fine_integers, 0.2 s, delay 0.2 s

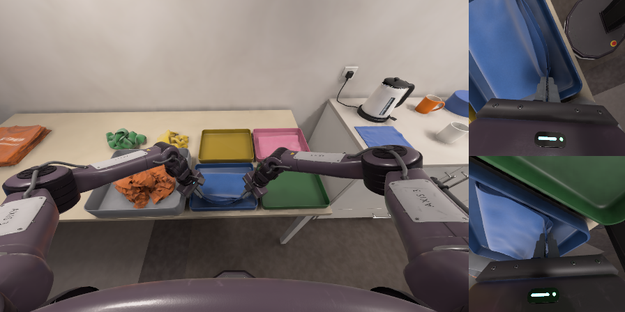R 493 -46 39, -6 43 -90, -84 -51 -19, 4. L 491 158 49, -6 -28 -96, -86 50 -9, 3. Base. Head 0 50. Camera 135 0 757, 64 0 -77, 0 -100 0
49272,-4623,3907,-24245,13035,3782,416,49079,15848,4877,14480,-25456,3213,308,0,0,0,9,8743

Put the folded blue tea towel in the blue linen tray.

48963,-4426,3101,-25478,12456,1677,119,48762,15707,3821,13893,-27042,2349,4,-6,-6,1,3,8742
